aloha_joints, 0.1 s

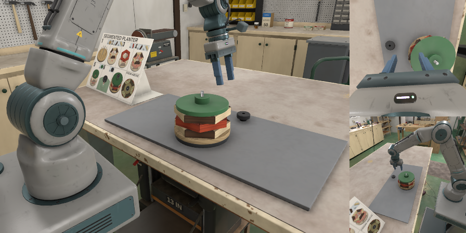R joints -8 28 -4 93 -14 59 -89, 595 -3 183, 3 -24 -97, -98 -18 1, 60. Torso joints 599. Base. Camera -54 -531 426, 58 70 -41, 76 -65 -4
[-0.141, 0.487, -0.066, 1.626, -0.244, 1.031, -1.548, 0.55, 0.599, 0.000, 0.000, 0.000]

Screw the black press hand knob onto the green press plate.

[-0.005, 0.670, 0.008, 1.394, -0.101, 1.076, -1.708, 0.57, 0.599, 0.000, 0.000, 0.000]
